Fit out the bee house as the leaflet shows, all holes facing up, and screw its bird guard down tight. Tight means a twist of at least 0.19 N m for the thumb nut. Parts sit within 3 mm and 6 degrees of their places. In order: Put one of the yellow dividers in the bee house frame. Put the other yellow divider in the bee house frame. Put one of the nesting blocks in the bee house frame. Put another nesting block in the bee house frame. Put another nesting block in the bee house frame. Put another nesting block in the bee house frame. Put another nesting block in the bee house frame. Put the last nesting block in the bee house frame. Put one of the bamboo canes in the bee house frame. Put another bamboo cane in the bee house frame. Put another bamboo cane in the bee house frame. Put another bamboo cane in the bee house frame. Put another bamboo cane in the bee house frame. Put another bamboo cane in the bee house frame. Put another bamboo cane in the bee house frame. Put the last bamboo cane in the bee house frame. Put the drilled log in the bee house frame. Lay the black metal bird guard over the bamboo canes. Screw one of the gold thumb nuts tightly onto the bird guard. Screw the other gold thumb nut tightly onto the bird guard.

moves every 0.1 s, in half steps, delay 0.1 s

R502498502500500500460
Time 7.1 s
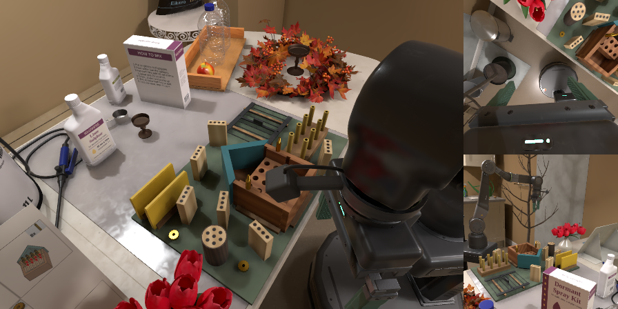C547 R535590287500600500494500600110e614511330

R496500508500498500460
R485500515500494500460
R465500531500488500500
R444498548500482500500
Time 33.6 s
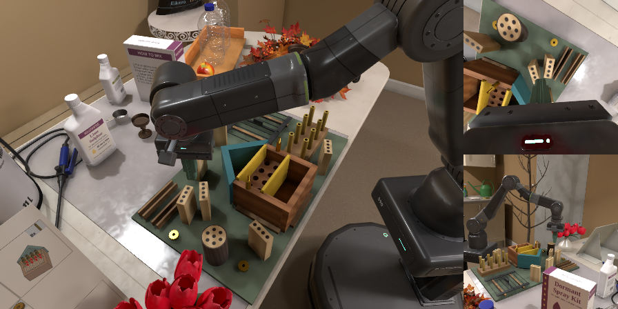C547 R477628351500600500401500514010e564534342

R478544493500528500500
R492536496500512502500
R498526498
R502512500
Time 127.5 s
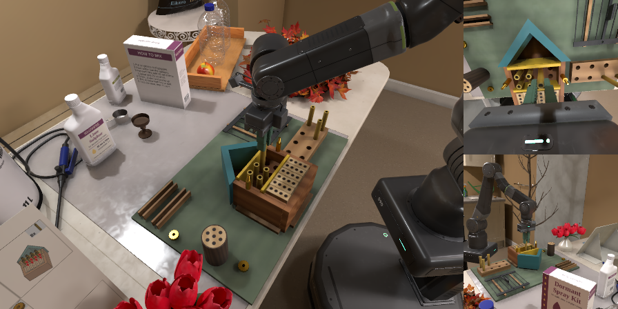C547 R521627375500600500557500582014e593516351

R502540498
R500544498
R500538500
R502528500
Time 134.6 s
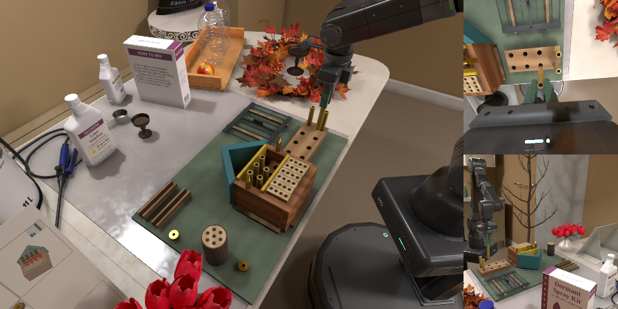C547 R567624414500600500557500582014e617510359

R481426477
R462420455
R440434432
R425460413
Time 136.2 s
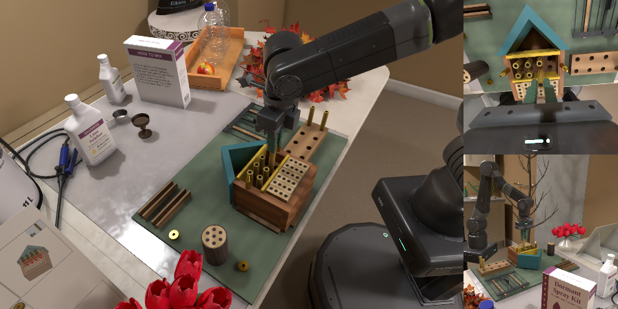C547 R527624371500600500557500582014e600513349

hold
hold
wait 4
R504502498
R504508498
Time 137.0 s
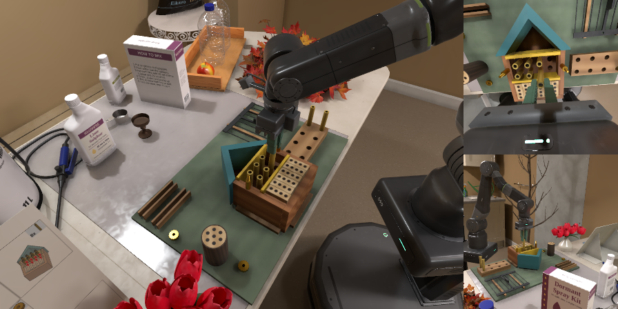C547 R527625371500600500557500582014e599513349

R504512498
R502516498
R502526500
R502538500
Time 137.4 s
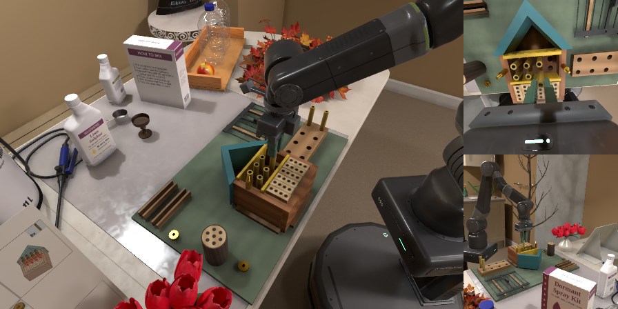C547 R527629370500600500557500582014e597514349

R500542500
R502542500
R502530500
R502518500
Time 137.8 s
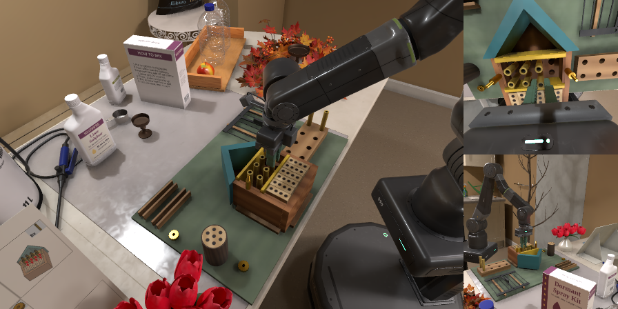C547 R527637371501600500557500582014e593516350

hold
hold
R502500498500500500514
R502500498500500500507
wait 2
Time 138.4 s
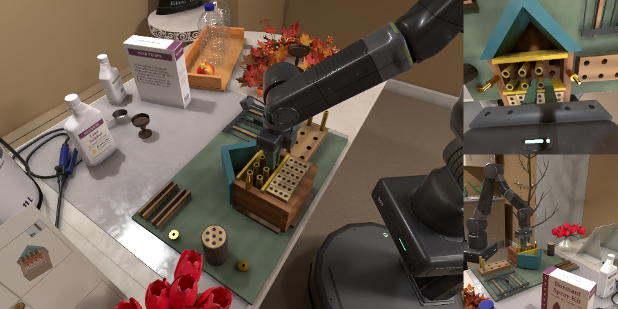C547 R527639370500600500557500582014e591517350

hold
hold
R500496500
R502486500
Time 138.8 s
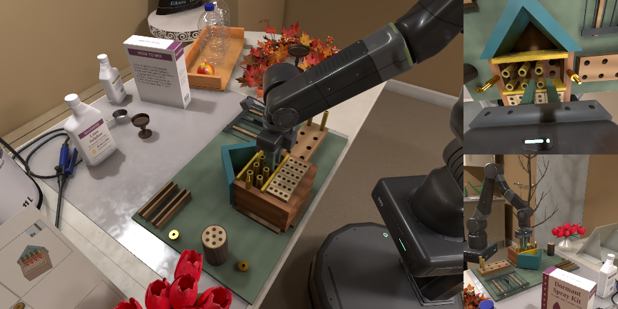C547 R527639370500600500557500582021e591517350

R502472502500500500509
R504446506
R509428514
R529434541
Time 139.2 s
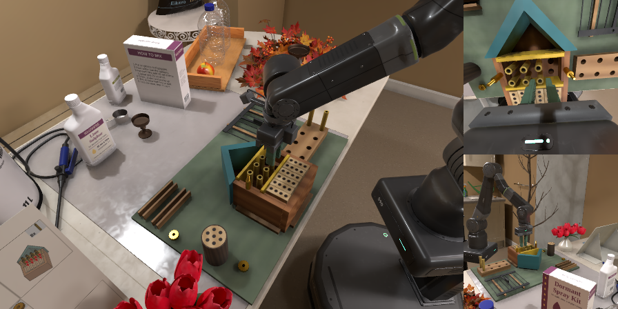C547 R527633371500600500557500582029e595515350

R546452570
R557474588
R563492598
R564500602
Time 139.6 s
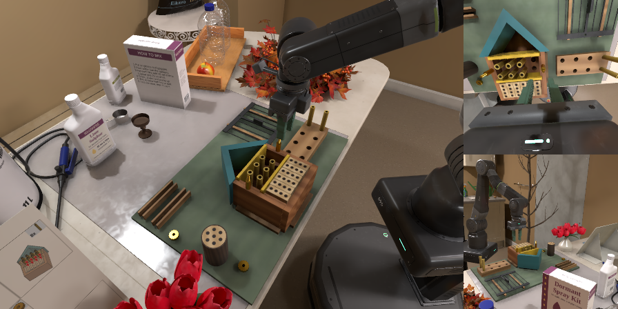C547 R538622387500600500557500582030e607511354

R564500602
R566500600
R566502602
R564504602
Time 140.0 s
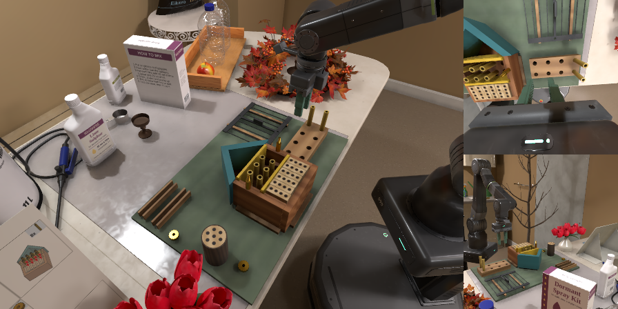C547 R552622409500600499557501582030e611511361

R559510598
R549520580
R536534559
R521544533
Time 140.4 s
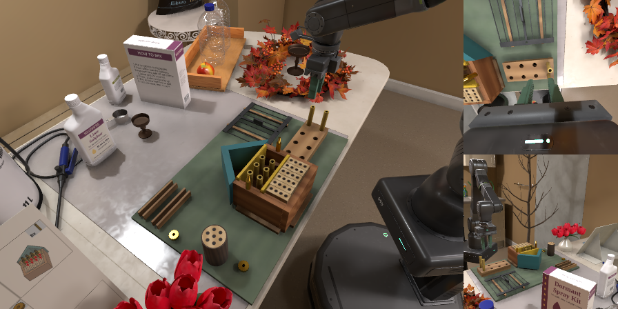C547 R563624426500600499557501582030e610512367

R508550510
R500540500
R500526498
R500512498
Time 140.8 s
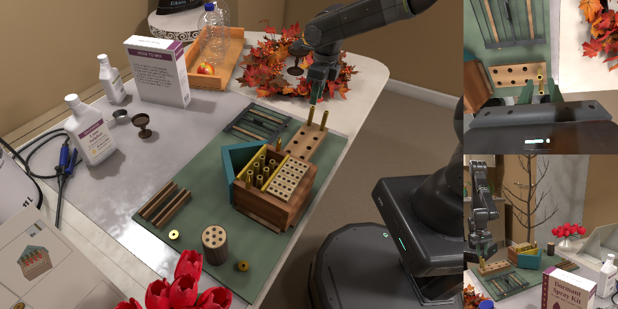C547 R566634431500600500557500582030e606515373

R500504498
hold
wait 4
R500498496
hold
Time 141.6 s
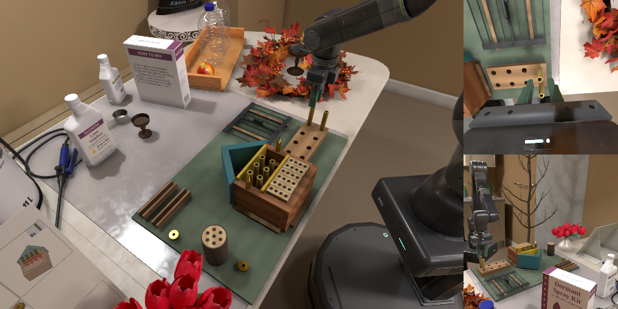C547 R566636431500600500557500582030e605515374

hold
hold
R500510498
R498524498
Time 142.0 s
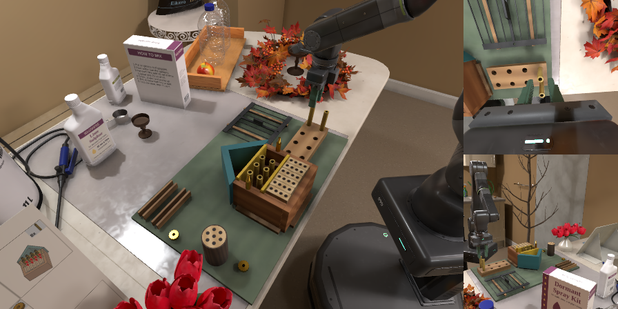C547 R566636430500600500557500582030e604515374

R498530498
R500526498
R500514498
R502504498
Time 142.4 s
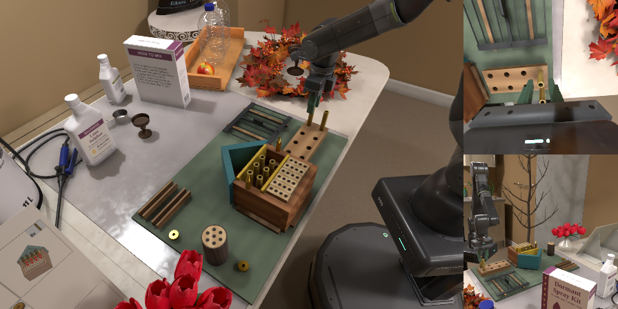C547 R565642430500600500557500582030e601517376

hold
R502498498500500500478
R500498498
hold
hold
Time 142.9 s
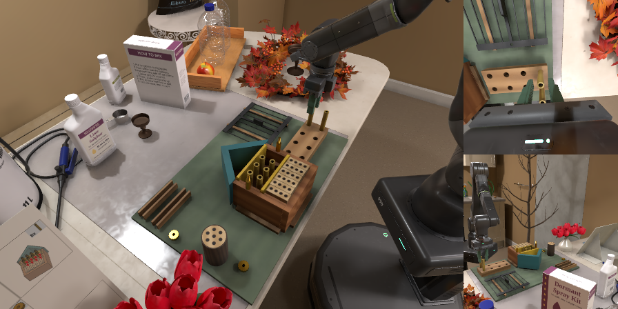C547 R565642430500600500557500582022e601517376

hold
hold
hold
R502488498
R502474498
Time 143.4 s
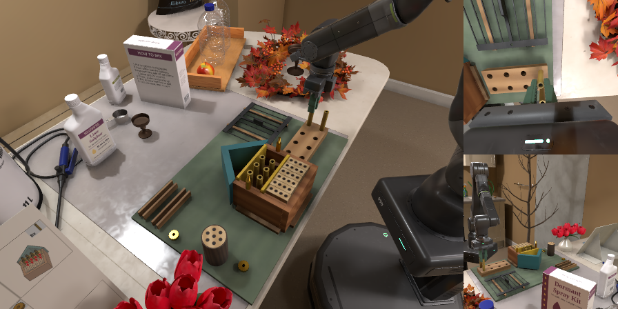C547 R565642430500600500557500582014e601517376

R500454498
R500436498
R500430498
R500438498
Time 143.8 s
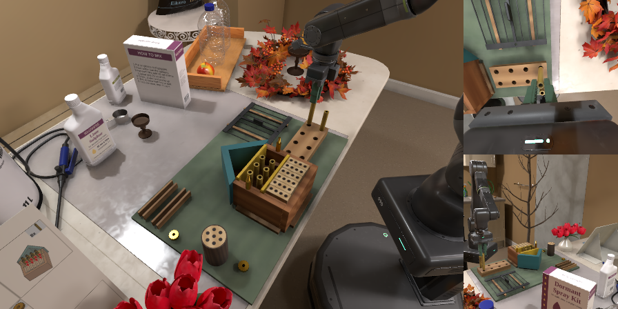C547 R565631430500600500557500582014e606514372

R500464498
R502488498
hold
hold
R498464496
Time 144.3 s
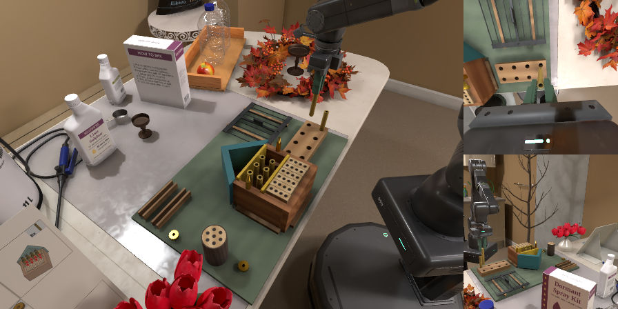C547 R565624430500600500557500582014e610513369

R494428492
R485402477
R471396461
R452414436
